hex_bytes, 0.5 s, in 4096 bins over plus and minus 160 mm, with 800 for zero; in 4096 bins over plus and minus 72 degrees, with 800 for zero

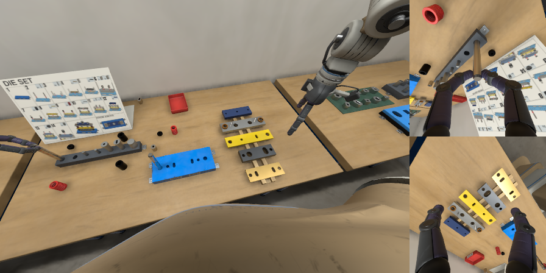R 322 363 323, 0 100 0, -53 0 -85, 126, tips 0 -74 146, 0 74 147. L -641 446 251, 22 91 35, -85 0 53, 13, tips 0 14 146, 0 -15 146. Base. Head -13 56. Camera 599, 0 83 55, 100 0 0

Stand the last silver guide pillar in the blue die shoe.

7FC8027FF8008008000008008008008008008006D17C15B07FD808811FF28007C67DF80085C7C9800800800800800
